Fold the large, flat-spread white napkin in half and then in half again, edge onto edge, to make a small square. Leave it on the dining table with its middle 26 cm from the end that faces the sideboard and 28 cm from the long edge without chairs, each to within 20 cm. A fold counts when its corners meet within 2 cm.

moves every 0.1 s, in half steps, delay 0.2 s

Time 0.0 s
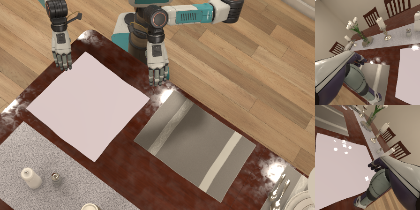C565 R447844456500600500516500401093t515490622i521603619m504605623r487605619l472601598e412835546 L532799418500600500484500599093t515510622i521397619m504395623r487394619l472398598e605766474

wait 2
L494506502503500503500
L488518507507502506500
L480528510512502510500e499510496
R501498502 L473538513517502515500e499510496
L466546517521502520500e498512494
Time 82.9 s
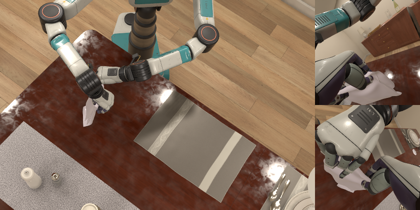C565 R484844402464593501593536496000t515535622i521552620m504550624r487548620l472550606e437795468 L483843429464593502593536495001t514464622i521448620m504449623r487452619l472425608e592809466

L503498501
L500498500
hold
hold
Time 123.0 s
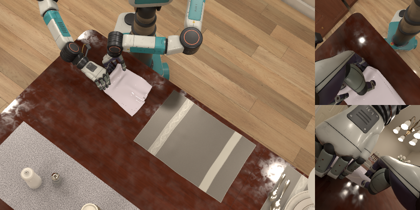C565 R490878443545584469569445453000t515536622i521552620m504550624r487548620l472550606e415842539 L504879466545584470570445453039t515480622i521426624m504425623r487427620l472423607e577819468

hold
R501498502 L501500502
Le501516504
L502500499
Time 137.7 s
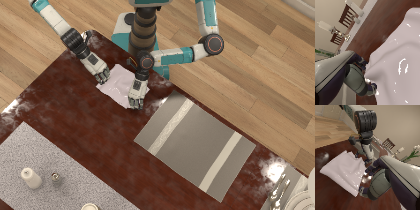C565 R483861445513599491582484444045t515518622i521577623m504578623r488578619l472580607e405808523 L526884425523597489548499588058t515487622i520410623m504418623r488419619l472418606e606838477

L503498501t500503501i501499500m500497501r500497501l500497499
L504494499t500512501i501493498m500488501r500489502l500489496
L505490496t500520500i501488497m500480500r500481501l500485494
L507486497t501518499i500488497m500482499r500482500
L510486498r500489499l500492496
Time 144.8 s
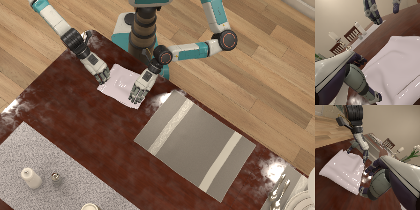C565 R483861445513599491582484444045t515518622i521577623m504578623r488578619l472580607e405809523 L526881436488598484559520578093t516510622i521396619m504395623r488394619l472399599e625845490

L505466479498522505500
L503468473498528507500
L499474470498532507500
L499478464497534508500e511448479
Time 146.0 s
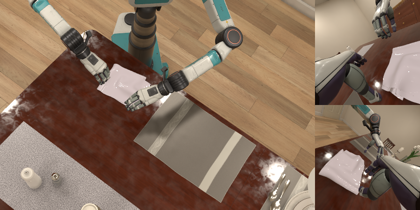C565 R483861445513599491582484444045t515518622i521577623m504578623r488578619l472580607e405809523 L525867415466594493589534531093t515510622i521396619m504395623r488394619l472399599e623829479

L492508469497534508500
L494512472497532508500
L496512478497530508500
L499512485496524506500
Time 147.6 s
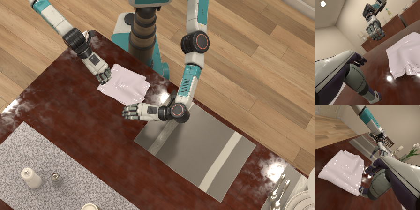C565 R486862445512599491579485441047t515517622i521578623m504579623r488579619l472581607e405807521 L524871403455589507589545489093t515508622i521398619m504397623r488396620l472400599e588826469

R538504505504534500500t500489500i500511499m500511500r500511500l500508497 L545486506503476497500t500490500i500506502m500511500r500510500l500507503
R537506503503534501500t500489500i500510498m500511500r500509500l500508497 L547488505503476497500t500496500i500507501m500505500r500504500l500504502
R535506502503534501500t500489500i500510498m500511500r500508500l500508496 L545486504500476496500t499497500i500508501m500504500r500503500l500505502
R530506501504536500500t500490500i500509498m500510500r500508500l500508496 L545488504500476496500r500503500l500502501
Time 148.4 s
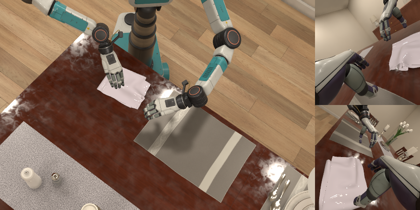C565 R501864446506600493542492409093t515491622i521602619m504604623r488603620l472601599e414788495 L543866405461592494589539521063t515492622i521415623m504414623r488414620l472413605e624830480

R518516502505534502500r500502500e563468429 L545494504501476497500t500501500i500499500
R514516503503534501500e567470434 L545494504503476497500t500501500i500498500m500499500
R512518504503534501500e569478439 L545496504502478495500
R510520503505534502500e565486447 L545500504502478495500
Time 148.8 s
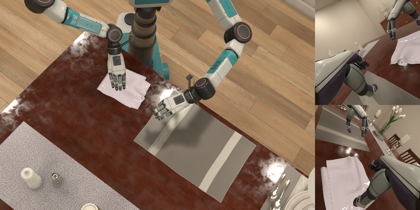C565 R505868446503600496517496402093t515490622i521603619m504605623r488605620l472602598e427781479 L553865406466593489585536538060t515490622i521415623m504416623r488414620l472413605e636826486

R508520499505534502500e562500455 L545500504502476495500
R506520500503534503500e549508460 L545498504500476496500
R504522500503530501500e545516468 L545500506500476496500
R504528500503518501500e527520477 L552504506502472495500
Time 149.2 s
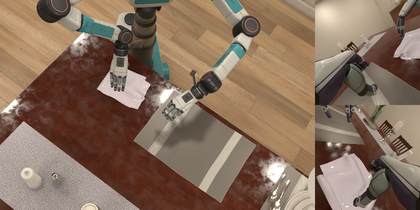C565 R507872447501600498490498400093t515490622i521603619m504605623r488606620l472602598e441778467 L564865407472595485578532554060t515490622i521415623m504415623r488414620l472413605e644821491

R503532501e520522484 L558506506503470492500
R501530502e513516489 L553506505502472493500
R501526502e513514489 L545506504502476495500
R500520500e513508491 L534508504503480497500
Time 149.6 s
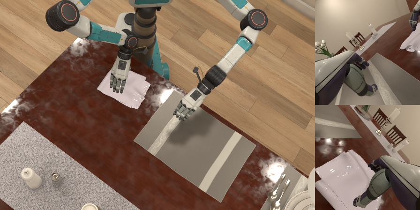C565 R508878447500600500476500403093t515490622i521603619m504605623r488606620l472602598e449782462 L576865408480596481566528569060t515490622i521415623m504415623r488414620l472413605e651815497

R500514500e512500493 L524504501501486497500
R500508500e510498494 L516502502501492497500
R500504500e507498497 L510502503499494498500
R500502500e504498499 L504502500
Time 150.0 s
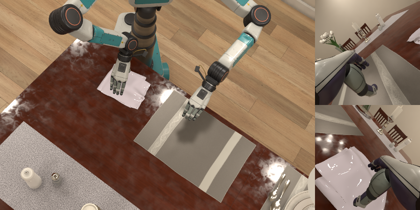C565 R508883447500600500476500403093t515490622i521603619m504605623r488606620l472602598e452784460 L584867408485597479556526579060t515490622i521415623m504415623r488414620l472413605e655815501

L502500499500500500500
L500498500
hold
hold
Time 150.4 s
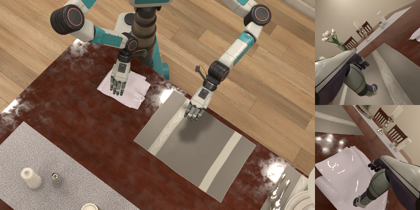C565 R508884447500600500476500403093t515490622i521603619m504605623r488606620l472602598e453784459 L585867408487597478554525580060t515490622i521415623m504415623r488414620l472413605e655815502

hold
R500502500m501500500
R502502495500496500500
R505502490500492500500
R509502484500486500500
R511502479500482500500
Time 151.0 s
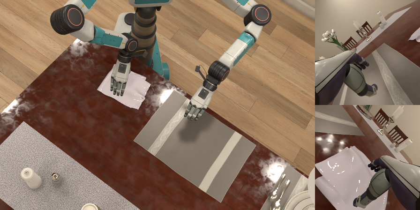C565 R509884446500600500478500402093t515490622i521603619m504605623r488606620l472602598e453783459 L585867408487597478554525580060t515490622i521415623m504415623r488414620l472413605e655815502

R513502473500480500500t500501500
R513500472500480500500
R514500471500478500500
R514502471500478500500t500501500m500501500
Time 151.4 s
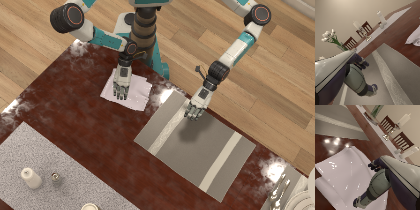C565 R511884441500600500491500400093t515489622i521603619m504605623r488606620l472602598e453782460 L585867408487597478554525580060t515490622i521415623m504415623r488414620l472413605e655815502

R514502471501478497500
R513500472501480497500t500502500m500501499
R511500474500482500500
R513500478500482500500
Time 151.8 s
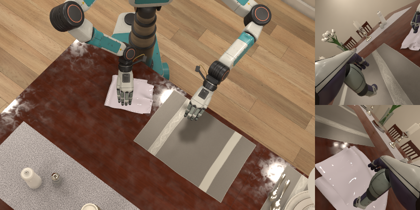C565 R515884434500600500508500400093t515490622i521603619m504605623r488606620l472602598e453780460 L585867408487597478554525580060t515490622i521415623m504415623r488414620l472413605e655815502

R511500483500486500500
R506500487500490500500
Rm500501501e488508502
R501496497
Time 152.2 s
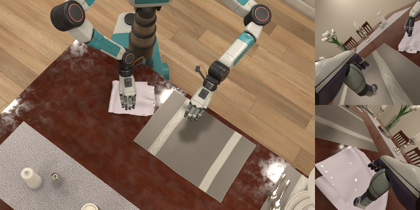C565 R517884430500600500520500402093t515491622i521603619m504605622r488606620l472602598e453779460 L585867408487597478554525580060t515490622i521415623m504415623r488414620l472413605e655815502

R500488500m500500501e491500505
R501478502t500499500e488490509
R500458500m500499500e491468514
R500438500e490454519
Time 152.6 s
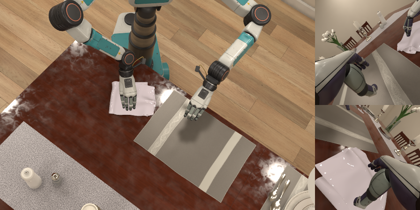C565 R517883429500600500521500402093t515491622i521603619m504606623r488606620l472602598e452779461 L585868409487597479554525580060t515490622i521415623m504415623r488414620l472413605e655815501

R499432503e488448524
R500426500e479454529
R501436502e476474526
R500452500e480482521
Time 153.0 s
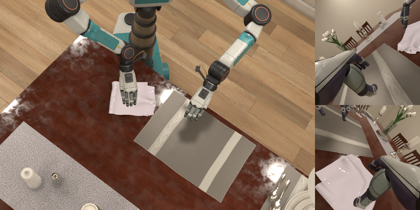C565 R517869429500600500521500402093t515490622i521603619m504605623r488606620l472602598e449770465 L585867408487597479554525580060t515490622i521415623m504415623r488414620l472413605e655814502

R500474500e494486511
hold
hold
hold
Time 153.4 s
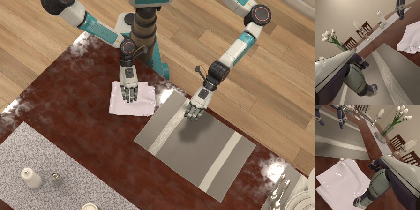C565 R517861429500600500521500402093t515490622i521603619m504605623r488606620l472602598e445766470 L585867408487597479554525580060t515490622i521415623m504415623r488414620l472413605e655815502

R498498501
R493496498500502500500
R484494493498504501500
R472490489498506501500
R461486487497510499500e478490521
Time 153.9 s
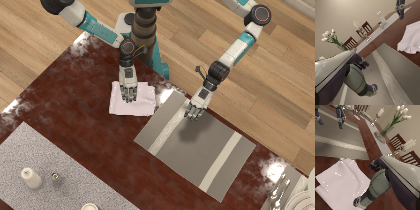C565 R516860429500600500520500402093t515490622i521603619m504605623r488606620l472602598e445766470 L585867408487597478554525580060t515490622i521415623m504415623r488414620l472413605e655815501

R452484486496514500500e474484527
R443482486496516500500e469490531
R434480485497518497500e460490541
R426476486497520497500e458492546
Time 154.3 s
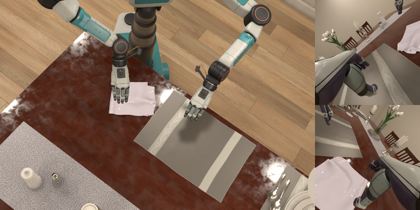C565 R507857426500600497511497401093t515490622i521603619m504605623r488606620l472602598e440764474 L585867408487597479554525580060t515490622i521415623m504415623r488414620l472413605e655815502

R421478490496522495500e454496552
R421480494495524493500e451502555
R420482499496524491500e451512557
R422486504498524488500e449516562
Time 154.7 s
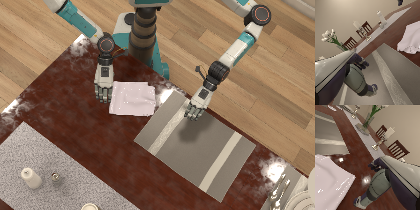C565 R493853423503600495498495400093t515490622i521603619m504605623r488606620l472602598e431762485 L585867408487597479554525580060t515490622i521415623m504415623r488414620l472413605e655815501

R429494510499524485500e453526561
R437500514500524483500e453536561
R449508518500522478500e455548560
R464514518501520476500e459558554
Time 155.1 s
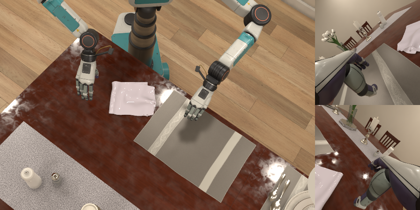C565 R474851424513599491476495403093t515490622i521603619m504605623r488606620l472602598e419767499 L585867408487597479554525580060t515490622i521415623m504415623r488414620l472413605e655815501

R481520518503518475500e464568546
R495526515503514475500e471576537
R509532512503510475500e478586528
R520536507503506480500e485592517
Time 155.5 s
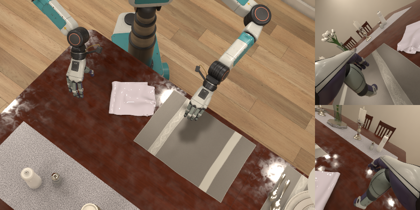C565 R468854427531595490462502408093t515490622i521603619m504605623r488606620l472602598e409780511 L585867408487597479554525580060t515490622i521415623m504415623r488414620l472413605e655815501

R530538501502500484500e494600502
R542540497505496490500e505606492
R552542491505492496500e516604475
R566536483503484501500e528594457
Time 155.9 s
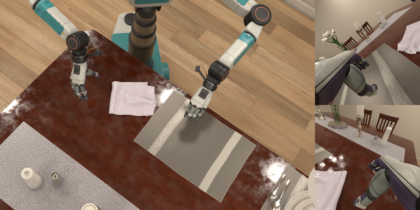C565 R474862429544589491460511409093t515490622i521603619m504605623r488606620l472602598e406800515 L585867408487597478554525580060t515490622i521415623m504415623r488414620l472413605e655815502

R576536486505480507500e536586448
R582528485502478510500e546574437
R590518484501476513500e553560430
R593508486499472515500e559548426
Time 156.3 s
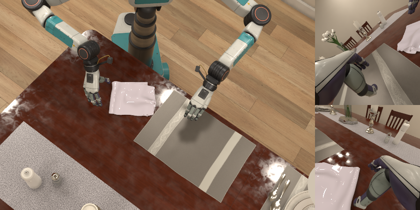C565 R487870426543590499470513405093t515490622i521603619m504605623r488606620l472602598e412821506 L585867408487597478554525580060t515490622i521415623m504415623r488414620l472413605e655815502

R596500489498470516500e561536425
R593494490496470519500e564524426
R588488494495472519500e565512430
R582484496493472520500e563502435
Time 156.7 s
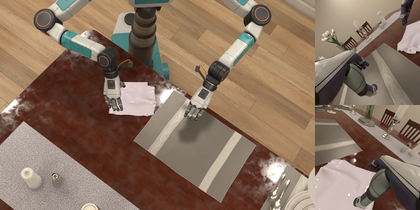C565 R510873423530595507492510401093t515490622i521603619m504605623r488606620l472602598e425833490 L585867408487597479554525580060t515490622i521415623m504415623r488414620l472413605e655815502

R575480499491474521500e561496440
R566480500493476520500e556490446
R558480499492478518500e553486454
R549478500491480516500e547484460
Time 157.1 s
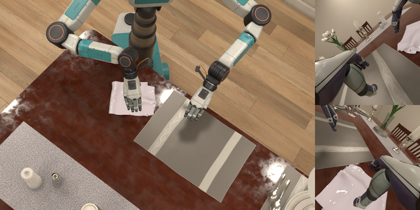C565 R525870422515599507510505401093t515490622i521603619m504605623r488606620l472602598e439834475 L585867408487597478554525580060t515490622i521415623m504415623r488414620l472413605e655815502

R541480501491484516500e541484467
R533484502492488514500e533486474
R524486501495490508500e525488482
R516490502496494506500e517492487
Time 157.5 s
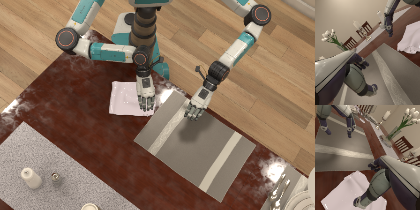C565 R537865422499600501525501403093t515490622i521603619m504605623r488606620l472602598e450830466 L585867408487597478554525580060t515490622i521415623m504415623r488414620l472413605e655815502

R509494501498496505500
hold
hold
hold
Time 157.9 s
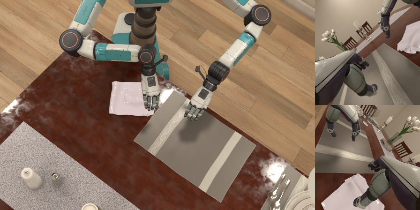C565 R540863422494600498530500404093t515490622i521603619m504605623r488606620l472602598e454828463 L585867408487597479554525580060t515490622i521415623m504415623r488414620l472413605e655815501

R501506502t500504500i500497501m500496500r500496500l500498501
R503514503500502500500t500508500i500494502m500493500r500493500l500495503
R505520502t500510500i500491503m500490500r500491499l500493504
R507522502500502500500t500511500i500490502m500490500r500490499l500494503
